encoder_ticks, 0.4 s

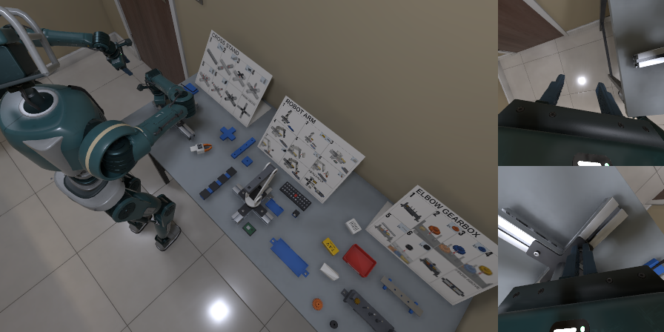R joints 76 2 -105 72 -98 71 -58, 453 45 57, 0 0 -100, 76 65 0, 8. L joints 78 60 -90 110 -117 72 13, 494 276 169, 34 4 -94, -62 -74 -26, 60. Torso joints 466. Base. Camera -97 -740 1158, 41 20 -89, 53 -85 5
2917,2072,857,2862,929,2861,1385,8,2939,2725,1024,3299,719,2873,2198,60,466,0,0,2048

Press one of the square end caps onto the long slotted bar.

2897,2078,887,2862,903,2881,2030,0,2939,2725,1024,3299,719,2873,2198,60,466,0,0,2048
